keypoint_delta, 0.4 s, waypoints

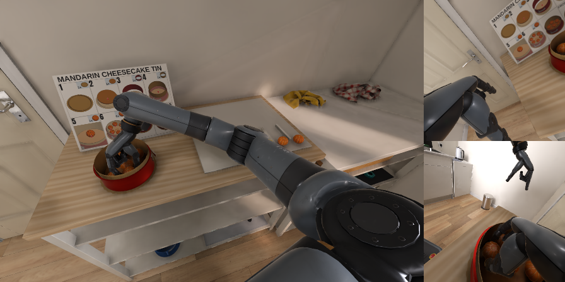R -281 458 351, 16 95 -25, -88 2 -47, 19, tips 16 23 123, 26 71 125, 6 45 63, -14 43 56. L -577 363 190, 0 100 0, 47 0 -88, 66, tips 17 11 123, 28 -100 125, 6 -44 75, -13 -40 67. Base. Head -28 43. Camera 516, 0 68 73, 100 0 0

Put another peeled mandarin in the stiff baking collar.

R501516501486500493513500508t503515497i499486497m500500500r500500500 L500500500502500496498500504t500500500i501496499m500500500r500500500 B500500500 E500500
